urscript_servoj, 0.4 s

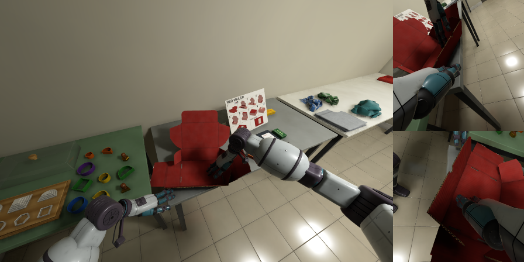R joints 55 45 -58 107 63 -84 -33, 561 -195 835, -6 -44 -90, 10 89 -44, 35, tips 72 128 92, 38 177 119, 6 190 126. L joints -10 31 -2 135 41 -72 -25, 359 217 800, -2 6 -100, -68 73 6, 35, tips 72 -128 92, 37 -178 119, 6 -189 126. Torso joints 532. Base. Head 0 42. Camera 158 0 1515, 74 0 -67, 0 -100 0
servoj([0.9646, 0.7836, -1.0057, 1.8633, 1.0943, -1.4671, -0.5675]) # right
rq_move(180) # right
set_thumb([0.072, 0.128, 0.092]) # right
set_index([0.038, 0.177, 0.119]) # right
set_middle([0.006, 0.190, 0.126]) # right
servoj([-0.1787, 0.5441, -0.0281, 2.3482, 0.7078, -1.2577, -0.4358]) # left
rq_move(180) # left
set_thumb([0.072, -0.128, 0.092]) # left
set_index([0.037, -0.178, 0.119]) # left
set_middle([0.006, -0.189, 0.126]) # left
set_torso([0.532])
set_base([0.000, 0.000, 0.0000])
set_head([-0.0018, 0.7348])

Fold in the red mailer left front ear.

servoj([0.9555, 0.7783, -1.0111, 1.8504, 1.0841, -1.4542, -0.5739]) # right
rq_move(179) # right
set_middle([0.006, 0.189, 0.126]) # right
servoj([-0.1770, 0.5442, -0.0285, 2.3469, 0.7086, -1.2584, -0.4358]) # left
set_middle([0.006, -0.188, 0.127]) # left
